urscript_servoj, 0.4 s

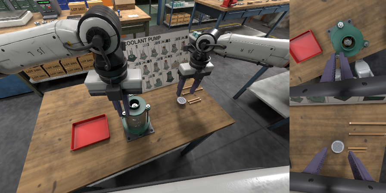R joints 92 49 -97 94 -89 84 -140, 495 -262 94, 0 0 -100, 9 -100 0, 64. L joints 91 21 -79 112 -84 101 -91, 356 37 185, 0 0 -100, -6 -100 0, 13. Torso joints 353. Base. Head -7 50. Camera 146 -10 517, 63 -8 -77, -12 -99 0
servoj([1.6003, 0.8483, -1.6870, 1.6431, -1.5615, 1.4720, -2.4369]) # right
rq_move(127) # right
servoj([1.5917, 0.3611, -1.3715, 1.9558, -1.4734, 1.7560, -1.5963]) # left
rq_move(230) # left
set_torso([0.353])
set_base([0.000, 0.000, 0.0000])
set_head([-0.1218, 0.8800])

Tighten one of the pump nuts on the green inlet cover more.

servoj([1.6011, 0.8483, -1.6866, 1.6435, -1.5610, 1.4730, -2.4367]) # right
servoj([1.5893, 0.3614, -1.3672, 1.9587, -1.4764, 1.7581, -1.7185]) # left
rq_move(241) # left
set_base([0.000, 0.000, 0.0004])
